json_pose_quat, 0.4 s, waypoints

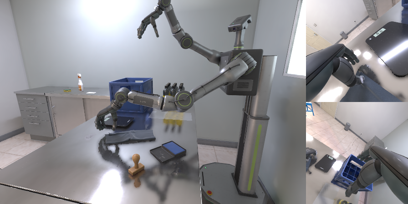R 696 140 613, 0 0 -100, 100 0 0, 114, tips 18 -13 147, 25 124 148, 5 125 149, -15 125 145, -33 123 122. L 862 503 42, 5 0 -100, -100 6 -5, 52, tips 18 -20 148, 25 -90 149, 4 -91 149, -15 -91 145, -33 -93 130. Camera 386 1270 426, 23 -94 -25, -97 -24 -1
{"right": {"position": [0.696, 0.140, 0.613], "rotation": [0.000, -0.707, -0.707, 0.001], "gripper": 0.114, "thumb": [0.018, -0.013, 0.147], "index": [0.025, 0.124, 0.148], "middle": [0.005, 0.125, 0.149], "ring": [-0.015, 0.125, 0.145], "little": [-0.033, 0.123, 0.122]}, "left": {"position": [0.862, 0.503, 0.042], "rotation": [0.015, -0.686, 0.728, -0.017], "gripper": 0.052, "thumb": [0.018, -0.020, 0.148], "index": [0.025, -0.090, 0.149], "middle": [0.004, -0.091, 0.149], "ring": [-0.015, -0.091, 0.145], "little": [-0.033, -0.093, 0.130]}}

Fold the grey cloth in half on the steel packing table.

{"left": {"position": [0.838, 0.517, 0.045], "rotation": [0.010, -0.827, 0.562, -0.008], "middle": [0.005, -0.091, 0.149], "little": [-0.033, -0.094, 0.130]}}
